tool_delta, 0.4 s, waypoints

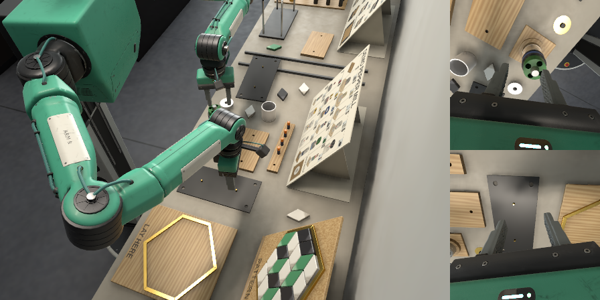R -58 845 607, 0 100 0, -17 0 -99, 60. L -97 810 884, 0 100 1, -100 0 1, 52. Base. Camera 975, -7 77 64, 100 10 0

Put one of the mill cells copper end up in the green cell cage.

R500500500 L525428522500500448478 B500500500
